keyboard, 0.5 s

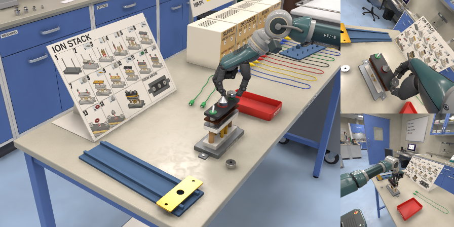R 173 492 977, -1 100 0, -100 -1 10, 29, tips 15 25 124, 24 68 125, 6 68 125, -10 40 66, -21 39 60. Base. Camera 636, 0 50 87, 100 0 0

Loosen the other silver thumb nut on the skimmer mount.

> x8 thumb 0 -3 0 index 0 -7 0 middle 0 -4 0
